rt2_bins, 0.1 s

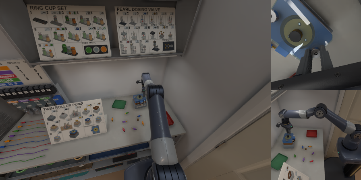R 715 -106 135, -1 0 -100, 91 -41 -1, 19. Base. Camera 27 135 774, 77 -16 -62, -20 -98 0

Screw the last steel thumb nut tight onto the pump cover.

0 128 128 128 128 128 83 228 128 128 128
